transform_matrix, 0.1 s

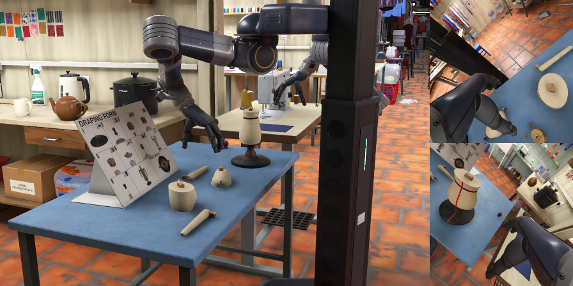R 330 -331 221, 0 0 -100, 86 50 0, 96, tips 15 -12 123, 21 106 124, 4 106 125, -13 106 122, -28 105 102. L 242 287 161, -1 0 -100, 96 27 -1, 96, tips 15 12 123, 21 -106 124, 4 -106 125, -13 -107 122, -28 -103 103. Base. Camera -770 1260 520, 68 -70 -24, -72 -70 -1
right matrix: -0.502 0.865 -0.001 0.330 0.865 0.502 0.004 -0.331 0.004 0.001 -1.000 0.221; gripper: 0.096; thumb: 0.015 -0.012 0.123; index: 0.021 0.106 0.124; middle: 0.004 0.106 0.125; ring: -0.013 0.106 0.122; little: -0.028 0.105 0.102
left matrix: -0.273 0.962 -0.011 0.242 0.962 0.273 -0.002 0.287 0.001 -0.011 -1.000 0.161; gripper: 0.096; thumb: 0.015 0.012 0.123; index: 0.021 -0.106 0.124; middle: 0.004 -0.106 0.125; ring: -0.013 -0.107 0.122; little: -0.028 -0.103 0.103
base: 0.000 0.000 0.000

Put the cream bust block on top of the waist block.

right matrix: -0.502 0.865 -0.001 0.330 0.865 0.502 0.005 -0.331 0.005 0.001 -1.000 0.221; thumb: 0.015 -0.012 0.124; index: 0.021 0.106 0.125; ring: -0.013 0.107 0.122
left matrix: -0.520 0.854 -0.008 0.230 0.854 0.521 0.007 0.327 0.010 -0.004 -1.000 0.151; index: 0.021 -0.105 0.124; middle: 0.004 -0.107 0.125; little: -0.028 -0.104 0.102
